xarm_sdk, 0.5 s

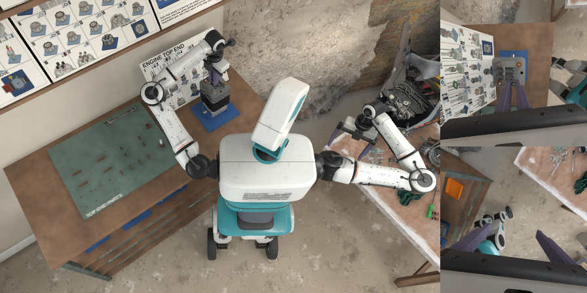R 196 -388 179, -18 10 -98, -50 -87 0, 128. L 483 183 295, 7 1 -100, -72 -69 -6, 12. Base. Camera -430 190 1465, 45 -2 -89, -1 -100 2
right.set_servo_cartesian([195.8, -387.8, 178.9, 179.9, 11.7, -29.9])
right.set_gripper_position(850)
left.set_servo_cartesian([482.9, 182.6, 295.0, -176.7, -2.4, -46.7])
left.set_gripper_position(81)
base.move(0.0, 0.0, 0.0)

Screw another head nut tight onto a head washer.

right.set_servo_cartesian([195.8, -387.9, 179.1, 180.0, 11.8, -29.9])
left.set_servo_cartesian([501.1, 132.4, 296.8, -180.0, 0.2, -39.7])
left.set_gripper_position(2)
